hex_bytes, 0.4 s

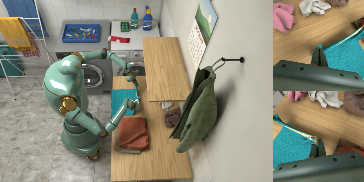R 64 1498 971, 42 81 41, 69 0 -72, 3. L 50 1496 1213, 48 81 -34, -57 -1 -82, 3. Base. Camera 2450, 3 80 60, 100 -3 0

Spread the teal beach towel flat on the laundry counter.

67E68E6DC7FE9377F6FED6889896E680D9257F8FDA800800800
